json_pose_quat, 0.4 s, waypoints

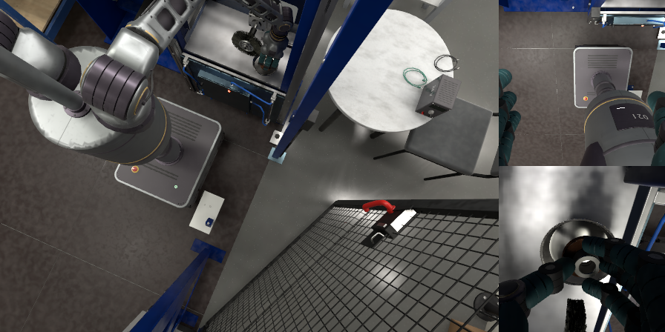R 670 -415 97, -3 11 -99, -99 -13 2, 35, tips 0 -25 231, 37 13 230, 0 39 237, -37 12 231. L 355 189 706, 0 0 -100, 0 -100 0, 202, tips 0 120 232, 37 -117 235, 0 -117 235, -37 -117 235. Camera -96 -615 1538, 12 4 -99, 39 -92 1
{"right": {"position": [0.670, -0.415, 0.097], "rotation": [0.031, -0.750, 0.658, 0.050], "gripper": 0.035, "thumb": [0.000, -0.025, 0.231], "index": [0.037, 0.013, 0.230], "middle": [0.000, 0.039, 0.237], "ring": [-0.037, 0.012, 0.231]}, "left": {"position": [0.355, 0.189, 0.706], "rotation": [0.001, -1.000, 0.000, 0.001], "gripper": 0.202, "thumb": [0.000, 0.120, 0.232], "index": [0.037, -0.117, 0.235], "middle": [0.000, -0.117, 0.235], "ring": [-0.037, -0.117, 0.235]}}

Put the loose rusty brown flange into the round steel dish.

{"right": {"position": [0.674, -0.409, 0.079], "rotation": [0.027, -0.750, 0.659, 0.052], "gripper": 0.021, "thumb": [0.000, -0.007, 0.224], "middle": [0.000, 0.009, 0.229]}, "left": {"rotation": [0.000, -1.000, 0.000, 0.000], "index": [0.037, -0.117, 0.234], "middle": [0.000, -0.117, 0.234], "ring": [-0.037, -0.117, 0.234]}}
